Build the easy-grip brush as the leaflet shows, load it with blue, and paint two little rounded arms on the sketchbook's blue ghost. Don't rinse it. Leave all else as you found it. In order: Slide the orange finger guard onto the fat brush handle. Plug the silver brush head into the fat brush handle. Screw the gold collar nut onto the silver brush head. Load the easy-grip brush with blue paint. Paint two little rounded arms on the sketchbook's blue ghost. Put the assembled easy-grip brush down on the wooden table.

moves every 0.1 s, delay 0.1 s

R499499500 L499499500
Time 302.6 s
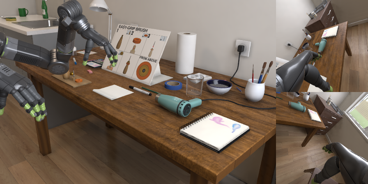C522 R424575405500600500600500490096t515488623i521606624m504606625r487607622l472604602e390564338 L464567498500600500400500510096t515512623i521394624m504394625r487393622l472396602e410578542

R499496500 L499496500
R498490500e497493501 L498489500e498491499
R498482500500500499500e494487502 L498481500500500499500e495483498
R498476500e492482503 L497474500e493476498
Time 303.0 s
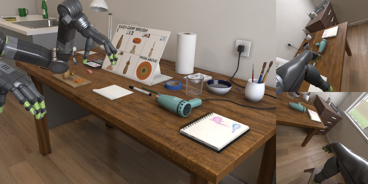C522 R424573405500600500600500490096t515488623i521606624m504606625r487607622l472604602e390563338 L464564498500600500400500510096t515512623i521394624m504394625r487393622l472396602e410576542

R498473500e494481504 L497473500e495474498
R499473500e494480504 L499473500e495474497
R500476500e494481504 L500476500e495475498
R500478500e493481503 L500478500e494477498
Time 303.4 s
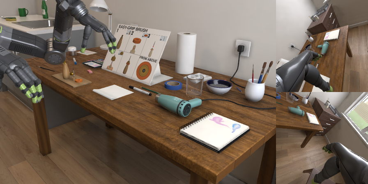C522 R423562405501600500600499490096t515488623i521606624m504606625r487607622l472604602e388554340 L463553498500600499400500510096t515512623i521394624m504394625r487393622l472396602e408565541

R499479500e493481502 L499479500e494478499
R499479500e493482502 L499479500e494478499
R499478500e494482503 L499479500e495478499
R499478500e495482503 L500478499e496477498
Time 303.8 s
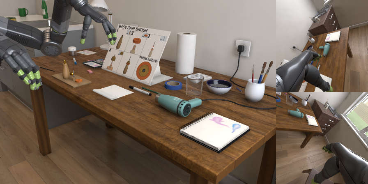C522 R423553405501600500600499490096t515488623i521606624m504606625r487607622l472604602e385546341 L463544498500600500400500510096t515512623i521394624m504394625r487393622l472396602e405556540

R499479500e495483503 L500479499e496479498
R500481500e495485503 L500481500e496480498
R500481500500500500500e495486504 L500482500500500500500e495481498
R499486500e493488503 L499486500e494483499
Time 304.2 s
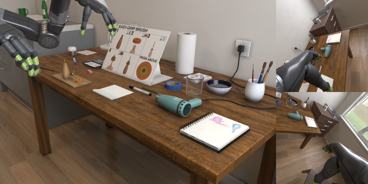C522 R424544405501600500600499490096t515488623i521606624m504606625r487607622l472604602e383539342 L463536498500600500400500510096t515512623i521394624m504394625r487393622l472396602e404546540

R499493500e495496503 L499493500e496491499
Re499501502 Le498499499
hold
R500497499500500500500 L499497500500500500500
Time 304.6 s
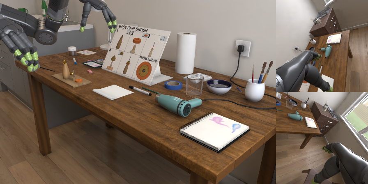C522 R424542405500600500600500490096t515488623i521606624m504606625r487607622l472604602e381537343 L463534498500600500400500510096t515512623i521394624m504394625r487393622l472396602e402542539

hold
R498498500
B500503504
B500509512
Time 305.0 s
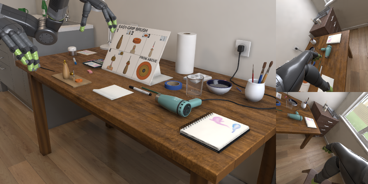C522 R424542405500600500600500491096t515488623i521606624m504606625r487607622l472604602e381537343 L463534498500600500400500510096t515512623i521394624m504394625r487393622l472396602e402542539

B499517523
B499526533
B498534544
L499500504 B498541554
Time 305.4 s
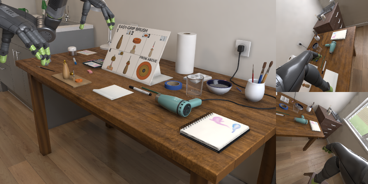C522 R427542420500600500600500498096t515488623i521606624m504606625r487607622l472604602e388537354 L460533516500600500400500502096t515512623i521394624m504394625r487393622l472396602e397542550

B497546561
B496551567
B496555573
B495558578
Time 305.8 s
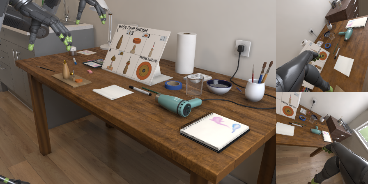C522 R431542461500600500599500517096t515488623i521606624m504606625r487607622l472604602e404537386 L445534561500600500401500483096t515512623i521394624m504394625r487393622l472396602e378542581

B495561581
B495561580
B495560579
B495558577
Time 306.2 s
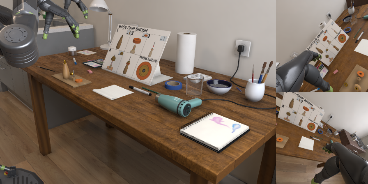C522 R425542512500600500592500540096t515488623i521606624m504606625r487607622l472604602e417537432 L415534613500600499408500460096t515512623i521394624m504394625r487393622l472396602e346542615

B495555574
B496550567
B497546560
B498541553
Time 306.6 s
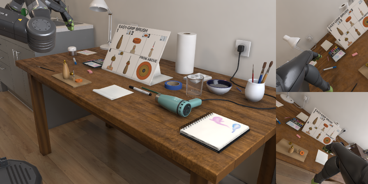C522 R409542555500600500581500558096t515488623i521606624m504606625r487607622l472604602e418537476 L377534651500600499419500442096t515512623i521394624m504394625r487393622l472396602e309542639

B498532543
B499525534
B499517523
B500509512
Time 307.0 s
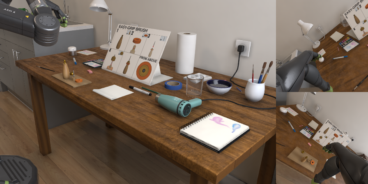C522 R395542579500600500573500568096t515488623i521606624m504606625r487607622l472604602e413537505 L352534670500600499427500432096t515512623i521394624m504394625r487393622l472396602e281542651

hold
hold
hold
hold
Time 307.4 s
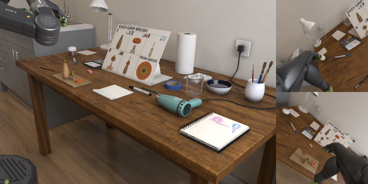C522 R395542579500600500573500569096t515488623i521606624m504606625r487607622l472604602e413537507 L352534670500600500427500432096t515512623i521394624m504394625r487393622l472396602e280542651

hold
hold
hold
hold
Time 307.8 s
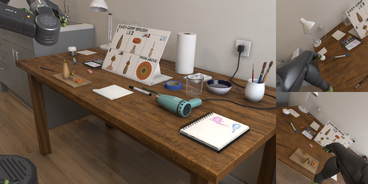C522 R395542579500600500573500569096t515488623i521606624m504606625r487607622l472604602e413537507 L351534671500600499427500431096t515512623i521394624m504394625r487393622l472396602e280542652

hold
Rr500498500
Ri501500500m501500500r500475500l501490505
Ri502500500m502500500r501445484l504460505
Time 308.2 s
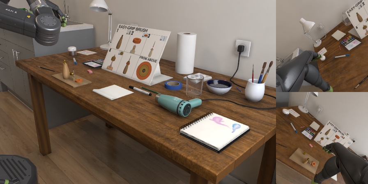C522 R395542579500600500573500569096t515488623i521606624m504606625r487604622l472604602e413537507 L351534671500600500427500431096t515512623i521394624m504394625r487393622l472396602e280542652

Ri502500500r502442458l507438483
Rr502465448l506450456
Rr501489468l503479457
Rl500499478
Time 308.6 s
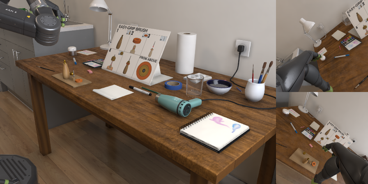C522 R395542579500600500573500569096t515488623i523605624m506606625r489540574l479537575e413537507 L351534671500600500427500431096t515512623i521394624m504394625r487393622l472396602e280542652

Rr501500498l500501495
R501502499t500503501i500498501m500497500r500501495l500500496 L500501495499499498500t500499500r500502500l500501501
R508512499t500504501i500496501m500498500e503496484 L505512481493498490500t500495502i500503501m500502500e485512498
R515522499t500511503i500491503m500494501r500500497l501500497e505493472 L510523465487496482500t500498501m500503500r500502500l500501501e473523494
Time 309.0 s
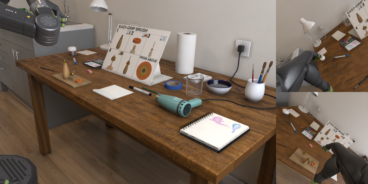C522 R395543579500600500573500569096t515489623i523604625m506605625r490540567l479539561e413537507 L352534669503600498428501431096t515511623i521394624m504394625r488394622l472396603e280543651

R519526499t500503500i500497500m500496500l500500499e502498470 L512528457484495478500t500494502i500502501m500501501r500502500l500501501e473536485
R519527498t500509502i500497501m500496500r500500499l500501499 L513529456484495477500t500498500i500503500m500503500r500503500
R520528498t500521502i500492501m500490500r500500497l500501498 L514529457484495477500t500497501m500501500r500503500l500502501
R520527499t500502499i500497499m500496500r500500501l500500501 L513529458484495477500t500492502i500504501m500503500r500504500l500503502
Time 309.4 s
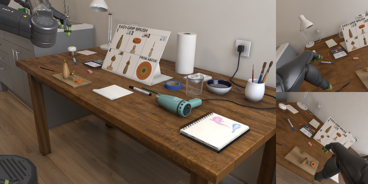C522 R404554579500600500573500569085t515499626i523599626m506599626r490540565l478539559e414536496 L358546652534591478434506425092t515506625i521401626m504397626r488398622l472398604e270557645

R519527499t500495498i501501499m500497500 L513530457483495477500t500499500i500499499m500503500l500501501
R518527499t500492498i501502499m501497500r500500502 L513532456483495478500t500499499i500497498m500504500r500503500l500502501
R518526499t500500499i500497499 L513532456484495478500i500496498m500504499l500502501
R518526499t500503500i500494500m500495500l501500500 L513532456484495477500t500499499m500504500r500503500l500502501
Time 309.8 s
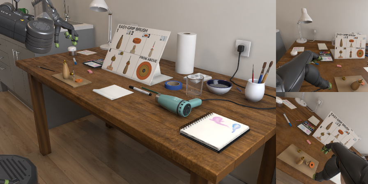C522 R412566579500600500573500569079t515500625i524595626m506593626r490540566l478539560e412540488 L365559633562568462442508419085t515503625i521405627m504401625r488402622l472401605e262577625

R518527499t500504500i500497500m500496500 L513533456484494477500m500503500l500502501
R519528498t500504500i500495500m500495500 L513534456484494478500t500497500i500497498m500504500r500504500l500503501e478518429
R518528499501501500500i500497500m500496500 L514535455484494478500t500489501r500502500e478509443
R516528500t500503500i500496500m500496500 L516534456485495478500t500497500i501493498r500502500l501500500
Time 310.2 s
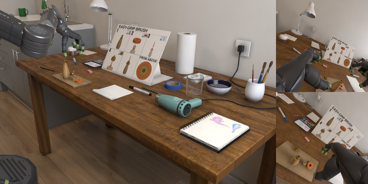C522 R420578578500600500573500569068t515505625i524589626m506587626r490540566l479539560e410543484 L371572614582535455451505413079t515500624i520406627m504406625r488405622l472404607e253589594

R511530501t500504500i500496500 L520536458486496479500i501498498m500502500r500502500l500502501
R506532501m500497500 L524536465488496482500t499501499i500502498m500503500r500504500l500504502
R501533501t500504500i500496500e495509498 L530537478493497489500i500506498r500503500l500502501
R500532501t500504500i500497500m500498500 L533535490497499496500t500493500i500497500m500503500r500502500l500502501
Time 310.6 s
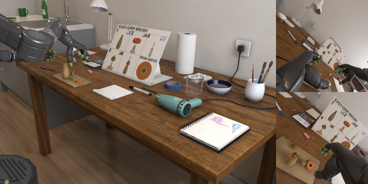C522 R424591578500600500573500568060t515509625i524584626m506583626r490540566l479539560e407547482 L381586597590503457457501410074t515497624i521407626m504409625r488409621l472407608e251591577

R500526501t500508500i500496500m500495499r500500498l500500498 L530528497t501483500i500503501m500506500
R500518501t501516498i499492499m500491498r500500497l500500497 L522520499t500501500i500504500m500501500
R499508500t500502500i500498500m500499500r500500501l500501500 L511511500
R499501500t499494500i500502500m500504501r500500502l500500501
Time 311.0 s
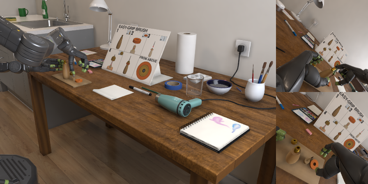C522 R424601578500600500573500568041t516521624i523577625m506576624r490540564l479539558e406550482 L392597596590501457457500410063t515490625i521411626m504412625r488410621l472408608e263591579

Rm500505501
hold
Ri500501500
hold
L500499501
R499498501
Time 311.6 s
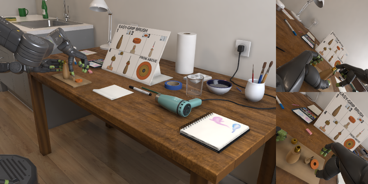C522 R424601578500600501573500568054t515512624i523581625m506581626r490540566l479539559e405551482 L392598596590501457457500410070t515496624i521411626m504411625r488410621l472408608e263591579

L499499501
L499499501
hold
Rt500501500m500499500 Lt500499500i500499500m500501500r500501500
R499506500t500504500i500498500m500498500r500500499 L506501498t500498500r500504500l500503501
R499517500t501509500i500496500m500496499r500500497l500500498 L516504494t501492500i500503500m500502500r500506500l500504501
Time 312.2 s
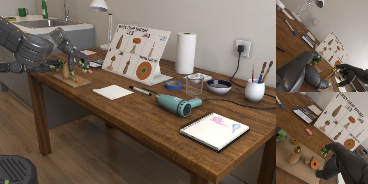C522 R424601578500600501573500568054t515512624i523581625m506581626r490540566l479539559e405551482 L392598596590501457457500410070t515496624i521411626m504411625r488410621l472408608e263591579

R499523500t500501500i500499500m500499500r500501500l501500500 L522504491t500497500i500501499m500503500r500502500l501502500
R500521501t500498500m500501500r500500501l500500501 L523502491t500495500i500504500m500505500r500505500l500504500
R500514501t500496500 L518500493t500496500i500505500m500505500r500505500l500505500
R499508501 L512500496i500506500m500505500
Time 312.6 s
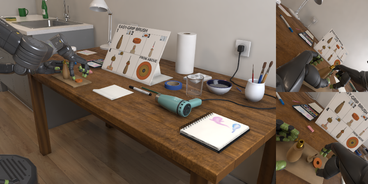C522 R424609578500600501573500568048t515516624i523579625m506579625r490540566l479539559e404554482 L400599592590501457457500410062t515490624i521413625m504415625r488415621l473413609e271590577

R499503501t500499500 L506500498i500505500
Lt500494500i500502500
Lt500488499i500505500m500503500
Lt500501500i500501500m499500500
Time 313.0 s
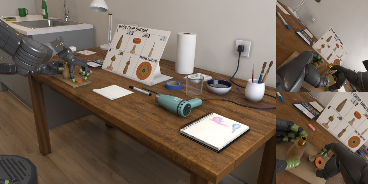C522 R424611578500600501573500568051t515514624i523579625m506580625r490540566l478539560e403555482 L404599591590501457457500410051t515486624i521419625m504419625r488419621l472417609e275590576

Rt500501500m500499500 Lt500502500m500501500
R499500500t500503500i500499500 Li500501500m500502500r500503500l500503500
R498501500t500508499i500496499m500496499r500500498l501500498 Lt500501500i500501500m500501500r500501500l500500499
Rt500505500i500495500m500495500r499500500l501500500 Lt500496500i500505500m500505500r500505500l500504500
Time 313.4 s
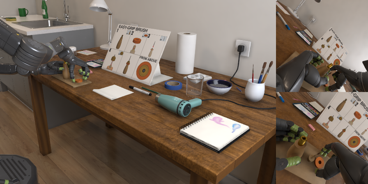C522 R424612578500600501573500568048t515516624i523579625m506579625r490540566l478539560e403555482 L404599591590501457457500410047t515483624i521421625m504422625r488421622l472419609e275590576

Rt500504500i500495500m500495500r500500501 Li500505500m500505500r500505500l500505500
Rt500503500i500496500m500496500r500500501l500500501 Li500505500m500505500r500505500l500506500
Rt500503500i500496500m500495500 Lt500497500i500505500m500505500r500505500l500505500
Rt500504500i500496500m500496500 L500499501t500497500i500505500m500505500r500505500l500505500
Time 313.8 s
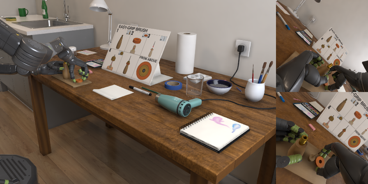C522 R424612578500600501573500568038t515520624i523573625m506573625r490540566l479539560e403555482 L404599591590501457457500410038t515480624i521426625m504427625r488425622l472424609e275590576

Ri500496500m500496500 Lt500497500i500505500m500505500r500505500l500505500
Rt500504500i500496500m500495500 Lt500497500i500505500m500505500r500505500l500505500
Rt500501500i500501500m500500501 Lt500496500i500505500m500505500r500505500l500505500
Rt500505499i500499500m500499499r500500499l500500499 Li500505500m500505500r500505500l500505500
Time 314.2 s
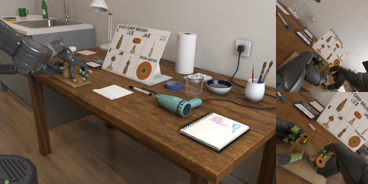C522 R424612578500600501573500568033t515522625i524569625m506569625r490540566l479539560e403555482 L404599591590501457457500410029t515477624i521433625m504433625r488432622l472430609e275590576

Rt501510498i500497499m500497498r500500497l500500497 Lt500501500i500505500m500501500r500499500l500505500
Rl501500497 Li500505500m500499500r500499500l500505500
Rt500507499m500496499r500500497 Li500506500l500505500
Rr500500497l501501498 Lt500496499i500501499m500502499r500501500l501504500
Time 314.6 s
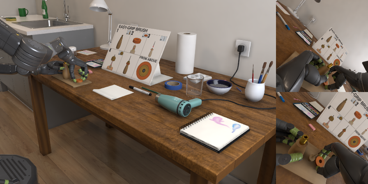C522 R424612578500600501573500568031t515523624i524569625m506569625r490540564l479539557e403555482 L404599591590501457457500410027t515478625i521438626m504435626r488433622l472437609e275590576

Rl500500498 Lt500490499i500502499m500503499
Rr500500497l500500498 Lt500489498m500503499r500502499l501500500
Rl500501498 Li500504499l500501500
Lm500503499l500501500
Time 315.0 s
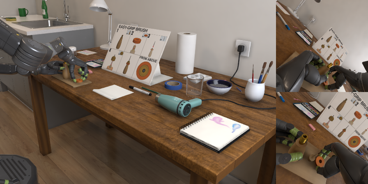C522 R424612578500600501573500568031t515523624i524569625m506569625r490540560l479539554e403555482 L404599591590501457457500410024t516476624i521439626m504436625r488434621l472439609e275590576

Rr500501499l500501499 Li500505498
R500498500 L499497500
R500496501 L498495502t500490498i500505498
R500494501r500501499l500501499 L496493504500501500500l501502500
